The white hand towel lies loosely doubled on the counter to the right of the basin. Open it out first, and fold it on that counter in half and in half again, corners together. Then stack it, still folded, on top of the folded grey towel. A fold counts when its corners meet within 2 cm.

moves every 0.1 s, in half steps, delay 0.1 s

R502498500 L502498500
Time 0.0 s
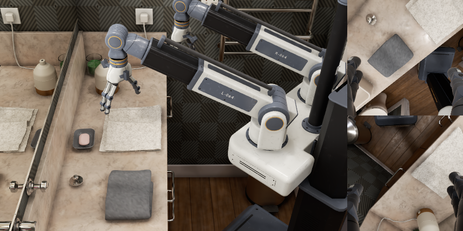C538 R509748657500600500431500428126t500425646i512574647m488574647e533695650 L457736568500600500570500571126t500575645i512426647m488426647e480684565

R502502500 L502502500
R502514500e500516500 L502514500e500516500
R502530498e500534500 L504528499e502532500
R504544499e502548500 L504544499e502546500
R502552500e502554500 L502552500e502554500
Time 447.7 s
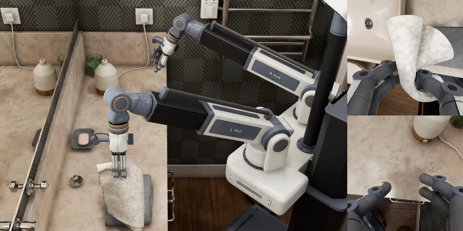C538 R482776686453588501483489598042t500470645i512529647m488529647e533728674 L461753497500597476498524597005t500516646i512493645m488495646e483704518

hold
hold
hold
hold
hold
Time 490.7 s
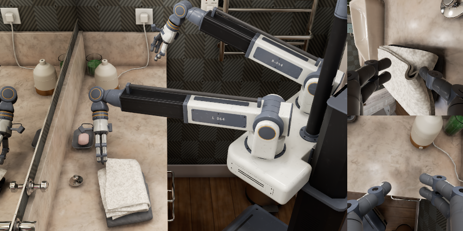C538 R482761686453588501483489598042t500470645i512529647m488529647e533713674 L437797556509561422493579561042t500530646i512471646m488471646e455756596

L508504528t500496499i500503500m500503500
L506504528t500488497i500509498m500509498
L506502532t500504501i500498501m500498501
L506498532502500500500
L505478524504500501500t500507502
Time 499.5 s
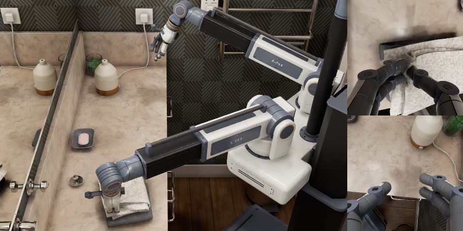C538 R482761686453588501483489598042t500470645i512529647m488529647e533713674 L452801505494593536486464592000t500510646i512496647m488496647e478743495

L503498496500498500500
hold
hold
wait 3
L503496505t500468479i500526485m500522486
L503496507498498500500t500479487i500514491m500511492
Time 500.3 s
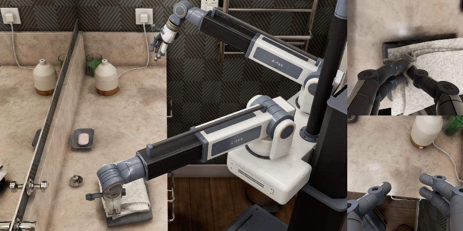C538 R482761686453588501483489598042t500470645i512529647m488529647e533713674 L452801505494593536485464592000t500510646i512496647m488496647e478743495

Lt500503497i500491499m500490499
L502500498t500521499i500475499m500477500
L503500496498500500500t500524500i500474500m500472501
L503500495496500499500t500523501i500476500m500476501
L503498495492500500500t500509500i500489500m500489500
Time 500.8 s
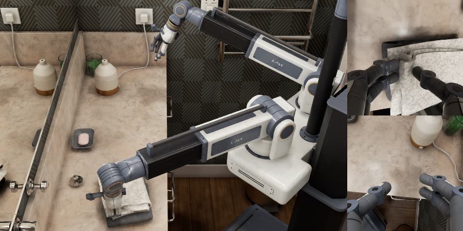C538 R482761686453588502483489598042t500470645i512529647m488529647e533713674 L452801505494594534484465592037t500528645i512474646m488474647e478743496

L503498495490500500500t500502500i500497500m500497500
L503496496490500498500m500501500
L503496496490502498500
L503496496492502498500
L503498495494500499500
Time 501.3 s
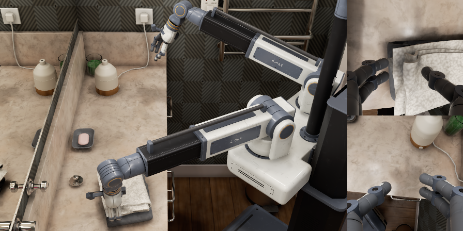C538 R482761686453588501483489598042t500470645i512529647m488529647e533713674 L452801503495596526484473595048t500533645i512468646m488468647e478742498

L503496495494500499500
L503496495492500500500
L503496495492500500500
L503498495494500499500
L503496495494500499500
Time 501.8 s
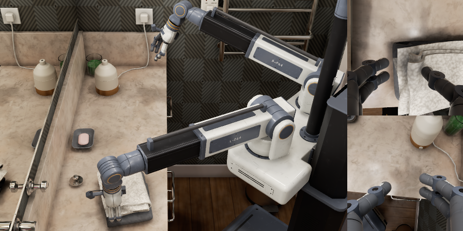C538 R482761686453588501483489598042t500470645i512529647m488529647e533713674 L452801502496598520484479597048t500533645i512468646m488468647e477742500

L503496496494500499500
L503496496
L503498495496500499500
hold
hold
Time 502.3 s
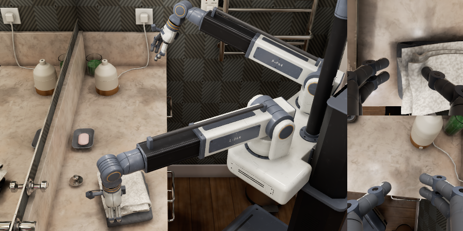C538 R482761686453588501483489598042t500470645i512529647m488529647e533713674 L453801500497599516484483597048t500533645i512468646m488468647e477741501

hold
L502488502
L500478502
L495474503496500499500
L489474504493502496500
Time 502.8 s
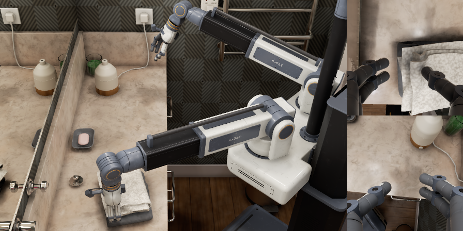C538 R482761686453588501483489598042t500470645i512529647m488529647e533713674 L452799500497599516484484597048t500533645i512468646m488468647e477740501

L478474506486504491500
L468474507482506488500
L468478507482506490500
L474482505485504493500
L487488503491502494500
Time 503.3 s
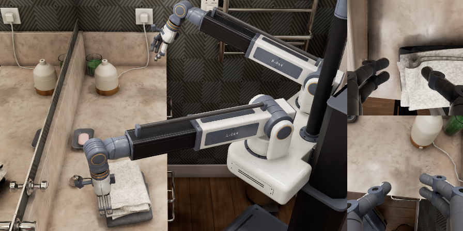C538 R482761686453588501483489598042t500470645i512529647m488529647e533713674 L445793502505600502487499599048t500533645i512468646m488468647e466734509

hold
hold
hold
L510504502513498507500
L518512502524496511500
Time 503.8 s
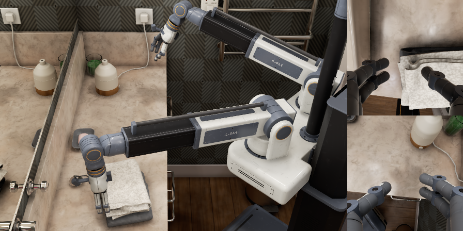C538 R482761686453588501483489598042t500470645i512529647m488529647e533713674 L445793502506600503487498599048t500533645i512468646m488468647e465734508

L526518503532496513500
L526520503534496513500
L521520507530496511500
L515518507525496509500
L508516512515498505500
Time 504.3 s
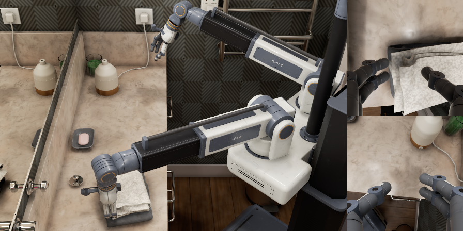C538 R482761686453588501483489598042t500470645i512529647m488529647e533713674 L449799504496596529485470594048t500533645i512468646m488468647e475741497

L505514515
L500508518
L500502520
L500498518
L501494516
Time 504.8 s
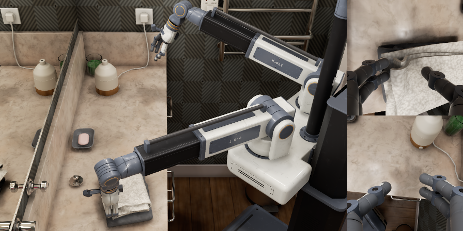C538 R482761686453588501483489598042t500470645i512529647m488529647e533713674 L449801508495595532485468593048t500533645i512468646m488468647e475743499

L500490510
L501484506
L502482500
L503480496
L504484489
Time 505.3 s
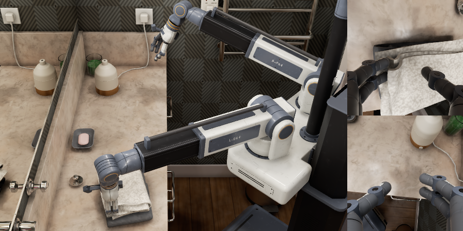C538 R482761686453588501483489598042t500470645i512529647m488529647e533713674 L449798510495595532485468594048t500533645i512468646m488468647e475741500

L506490481
L507494475
L508496473
L507498475
L505498477
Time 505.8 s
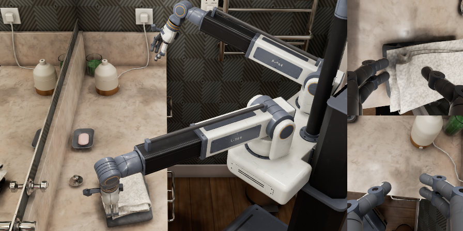C538 R482761686453588501483489598042t500470645i512529647m488529647e533713674 L450797504495595532485468593048t500533645i512468646m488468647e476740495

L503498484
L503496495
hold
hold
L502508511494500499500t500496500i500504500m500504500
L502518521490502500500m500505500
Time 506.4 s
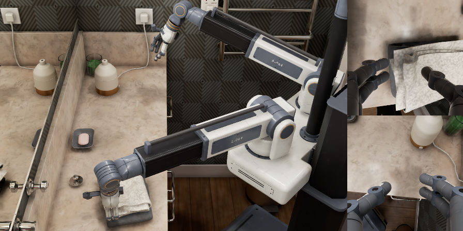C538 R482761686453588501483489598042t500470645i512529647m488529647e533713674 L450797502495595532485468594048t500533645i512468646m488469647e476740495

L503522523t500496500i500504500
L503518515498500500500i500502500m500502500
Lt500488497i500509498m500509498
Lt500497500i500502500m500503500
L502498500t500489497i500509498m500509498
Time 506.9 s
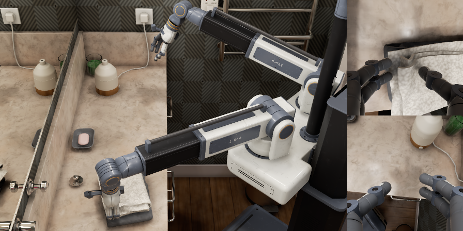C538 R482761686453588501483489598042t500470645i512529647m488529647e533713674 L451802505496596528485472595032t500524644i512475646m488476646e476743499

Lt500504502i500497501m500496501
Lm500496501
hold
hold
hold
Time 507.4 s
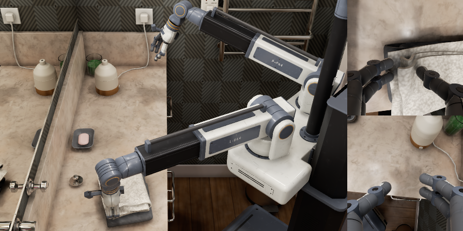C538 R482761686453588501483489598042t500470645i512529647m488529647e533713674 L451802505496596528485472595035t500526646i512474646m488474647e476743499

L502496502504500501500t500495500i500504500m500505500
L501496504506500501500
L501498504510500502500t500494500i500504500m500505500
L503498507510498502500t500494500i500504500m500505500
L503498507510498502500t500495500i500504500m500505500
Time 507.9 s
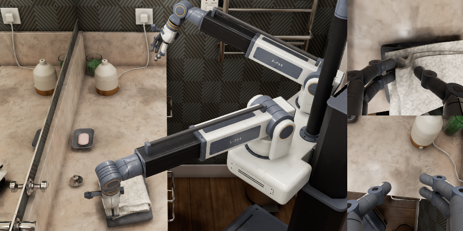C538 R482761686453588501483489598042t500470645i512529647m488529647e533713674 L450802506495594533485466593025t500520646i512478646m488479647e476744497

L501496506510500502500t500495500i500504500m500505500
L501496506t500495500i500504500m500505500
L501494506504500501500t500495500i500504500m500505500
L503494507502498500500t500495500i500504500m500505500
L501494506502498500500t500495500i500504500m500505500
